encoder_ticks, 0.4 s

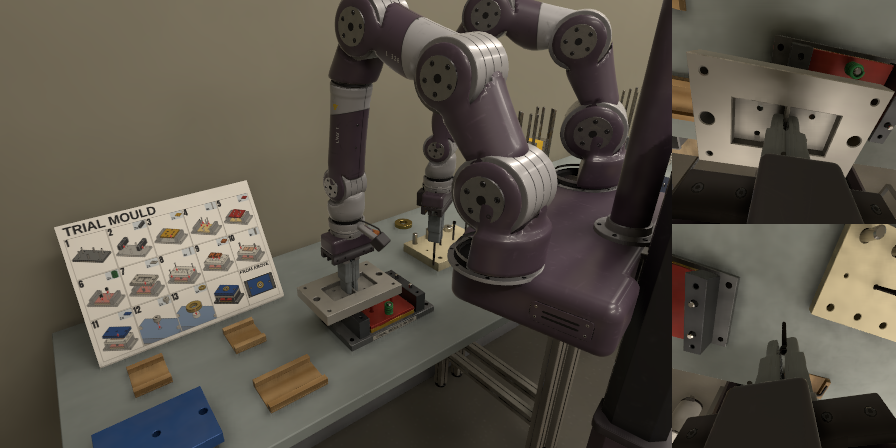R joints -15 18 44 109 0 10 -1, 338 -115 131, 0 0 -100, 26 -96 0, 8. L joints -3 29 28 115 -2 8 -8, 362 173 129, 0 0 -100, -24 -97 0, 4. Torso joints 856. Base. Camera -158 729 644, 63 -64 -44, -73 -68 -5
1881,2249,2547,3283,2050,2159,2040,8,2010,2375,2365,3360,2023,2141,1952,4,856,0,0,2048

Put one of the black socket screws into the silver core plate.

1814,2236,2562,3310,2063,2133,2000,7,1873,2385,2359,3339,2042,2158,2068,0,856,0,0,2048
